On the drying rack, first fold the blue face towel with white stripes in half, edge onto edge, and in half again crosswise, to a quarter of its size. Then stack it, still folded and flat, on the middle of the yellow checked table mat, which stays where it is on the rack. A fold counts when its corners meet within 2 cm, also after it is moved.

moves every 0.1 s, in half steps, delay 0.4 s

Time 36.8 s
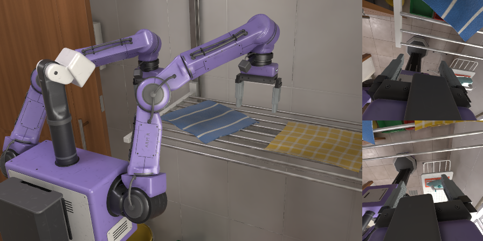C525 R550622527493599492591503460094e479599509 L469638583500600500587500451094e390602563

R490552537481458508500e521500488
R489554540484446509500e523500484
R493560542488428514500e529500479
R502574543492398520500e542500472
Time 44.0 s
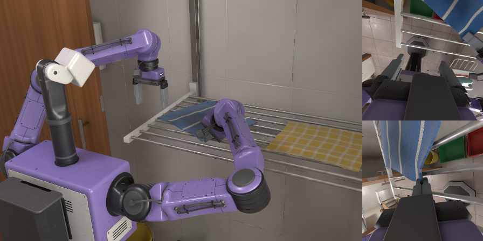C525 R513669580467571562567564462003e536647464 L469638584500600500587500451094e390603564

hold
hold
hold
hold
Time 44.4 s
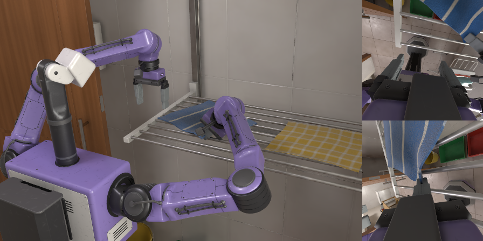C525 R513667580467571562567564462003e536646464 L469638583500600500587500451094e390603563

hold
hold
hold
R502494496500498503500 L501510519490500493494
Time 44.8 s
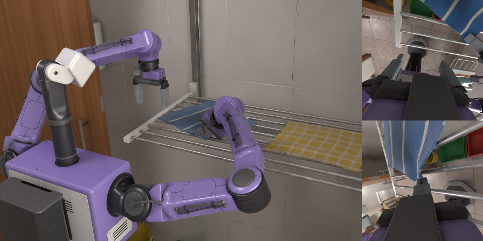C525 R513667579467571562567564462003e536646463 L469638583500600500587500451094e390603563

R504488492501498504500 L501520539481500484489
R505484489500498507500 L501530556475500479500
R506486491500498507500 L498532563472502475494
R506488488500498507500 L500534564471502477500
R508492484500498507500 L502534560471504477494
R509494481500496507500 L503532559472504475500
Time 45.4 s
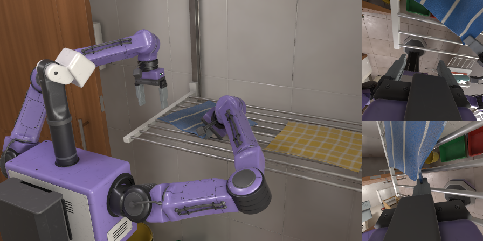C525 R514666578465570562566566463003e536647463 L469640588506599492587491451083e387603569

R509496479500496507500 L503532559472504475494
R509496479500496507500 L500532562472504475500
R509496479499496506500 L500534562472506475495
R511498477499496506500 L500534562472506475500
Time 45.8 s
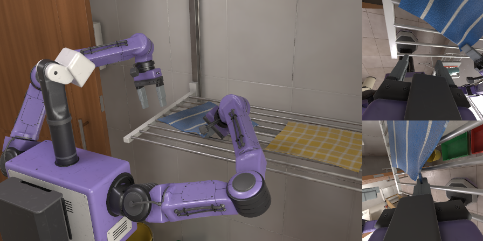C525 R515664576461569562564568464003e536649461 L470646598519595475583471453071e383608580

R511498475497496507500 L502534560472506475494
R513500473497496507500 L502532560472506475500
R510500473497496507500 L502532558475508476500
R508500480 L500524542483506483500
